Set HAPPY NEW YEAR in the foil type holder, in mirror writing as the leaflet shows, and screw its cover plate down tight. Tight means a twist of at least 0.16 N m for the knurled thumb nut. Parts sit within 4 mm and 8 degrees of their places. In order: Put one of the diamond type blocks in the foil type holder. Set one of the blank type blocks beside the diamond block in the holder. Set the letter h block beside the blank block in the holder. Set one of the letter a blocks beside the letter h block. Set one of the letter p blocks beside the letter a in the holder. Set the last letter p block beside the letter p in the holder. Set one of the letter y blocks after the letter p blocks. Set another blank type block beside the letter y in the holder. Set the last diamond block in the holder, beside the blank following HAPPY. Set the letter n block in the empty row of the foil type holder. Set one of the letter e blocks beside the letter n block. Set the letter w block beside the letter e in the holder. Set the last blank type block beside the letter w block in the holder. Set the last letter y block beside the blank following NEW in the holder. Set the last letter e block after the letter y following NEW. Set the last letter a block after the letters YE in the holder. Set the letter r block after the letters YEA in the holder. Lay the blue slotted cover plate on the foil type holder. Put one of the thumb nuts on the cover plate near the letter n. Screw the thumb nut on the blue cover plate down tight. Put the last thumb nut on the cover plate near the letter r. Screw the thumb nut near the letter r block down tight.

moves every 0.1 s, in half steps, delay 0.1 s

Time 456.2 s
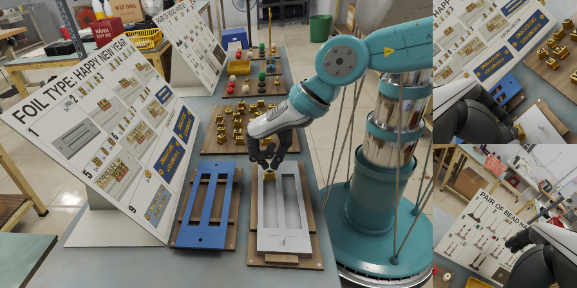C535 R521517487500600500407500537096t515488623i521606624m504606625e588517508 L518585350500600500599500490000t515461624i516445625m506456571e604513317

L503484530t500511501i499489501m500500502
L504492545t500509500i499491500m500500502
L505498564m500500502
L507500575
L504500578501502498500
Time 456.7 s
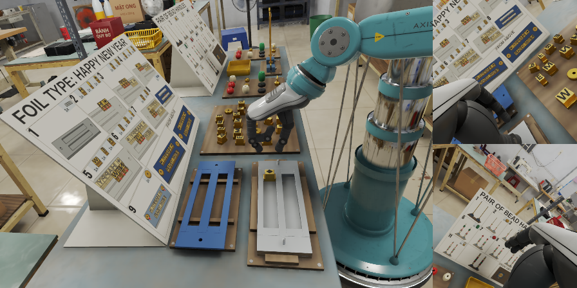C535 R521517487500600500407500537096t515488623i521606624m504606625e588517508 L519582361500600500599500490013t515473624i515434625m507456574e605517322

L500498577t500501500
L500498577
L505500576
L507500575
L508500573
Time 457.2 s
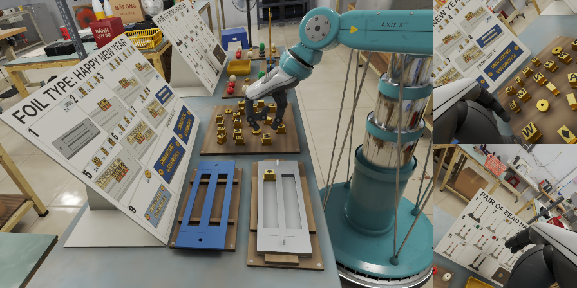C535 R521517487500600500407500537096t515488623i521606624m504606625e588517508 L520582382501600500599499489014t515474624i515433625m507456574e604527336

L508500573
L508500576500502500500
L507500578e485518546
L507500580e472514531
L506500579e459512524
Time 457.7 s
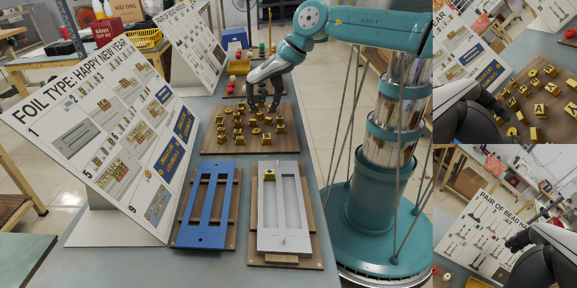C535 R521517487500600500407500537096t515488623i521606624m504606625e588517508 L522582402500600500599500488014t515474624i515433625m507456574e603534350

L506500579e453512522
L509498579e450510523
L509498574e451508526
L507500565500502500500e455506526
L504504555e460504523
